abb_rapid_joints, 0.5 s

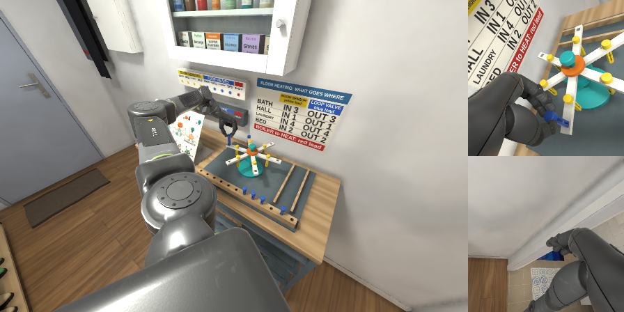R joints 126 22 -74 54 -100 102 -149, 540 -176 609, -1 0 -100, 100 0 -1, 96, tips 15 -12 123, 21 106 124, 4 106 125, -13 107 122, -28 104 102. L joints 83 99 -91 58 133 -69 -70, 292 707 196, 3 -5 -100, -94 34 -4, 10, tips 15 -34 124, 24 -59 125, 6 -59 125, -10 -43 56, -22 -42 51. Torso joints 392. Base. Head 65 40. Camera 27 80 633, 32 69 -65, 90 -43 0
T_ROB_R: MoveAbsJ [125.8,22.3,-74.3,54.2,-99.7,101.8,-149.2], vmax, fine, tool0;
T_ROB_R: g_MoveTo 96.0;
T_ROB_R: Set_thumb [15.0,-11.9,123.1];
T_ROB_R: Set_index [21.1,105.6,124.2];
T_ROB_R: Set_middle [4.0,106.2,125.3];
T_ROB_R: Set_ring [-12.5,106.7,121.6];
T_ROB_R: Set_little [-28.2,104.3,102.2];
T_ROB_L: MoveAbsJ [83.0,98.8,-90.8,57.9,132.7,-68.7,-69.6], vmax, fine, tool0;
T_ROB_L: g_MoveTo 10.4;
T_ROB_L: Set_thumb [15.2,-33.8,124.2];
T_ROB_L: Set_index [24.0,-59.2,125.3];
T_ROB_L: Set_middle [6.2,-59.2,125.0];
T_ROB_L: Set_ring [-9.9,-43.2,55.7];
T_ROB_L: Set_little [-21.8,-41.8,51.3];
Set_torso [392.3];
Set_base [0.0,0.0,0.0];
Set_head [64.8,40.5];

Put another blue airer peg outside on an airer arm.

T_ROB_L: MoveAbsJ [80.7,97.1,-98.4,56.1,141.1,-63.2,-76.0], vmax, fine, tool0;
T_ROB_L: g_MoveTo 0.0;
T_ROB_L: Set_thumb [15.2,-43.8,121.2];
T_ROB_L: Set_index [23.0,-53.2,123.3];
T_ROB_L: Set_middle [6.0,-53.3,122.6];
T_ROB_L: Set_ring [-10.3,-42.6,55.8];
T_ROB_L: Set_little [-21.4,-41.8,51.3];
Set_base [0.0,0.1,0.0];
